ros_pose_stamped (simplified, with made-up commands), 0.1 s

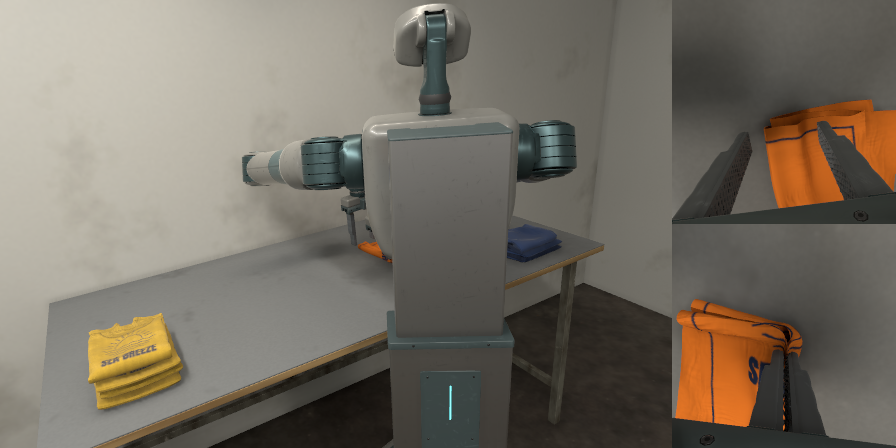R 470 101 31, 17 -8 -98, -60 78 -17, 3. L 594 194 43, 3 -3 -100, 61 -79 4, 71. Base. Camera -946 118 665, 93 10 -34, 8 -99 -8
right_pose: {position: {x: 0.4699, y: 0.1007, z: 0.0307}, orientation: {x: -0.325, y: 0.941, z: -0.067, w: 0.067}}
right_gripper: {position: 0.0029}
left_pose: {position: {x: 0.5939, y: 0.1935, z: 0.0428}, orientation: {x: 0.947, y: 0.321, z: 0.007, w: 0.019}}
left_gripper: {position: 0.0710}
base: {forward: 0.0000, left: 0.0000, turn_left: 0.000}

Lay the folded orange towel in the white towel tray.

right_pose: {position: {x: 0.4700, y: 0.1004, z: 0.0307}, orientation: {x: -0.325, y: 0.941, z: -0.067, w: 0.067}}
right_gripper: {position: 0.0012}
left_pose: {position: {x: 0.5929, y: 0.1956, z: 0.0276}, orientation: {x: 0.947, y: 0.321, z: 0.007, w: 0.023}}
base: {forward: -0.0001, left: 0.0000, turn_left: 0.000}
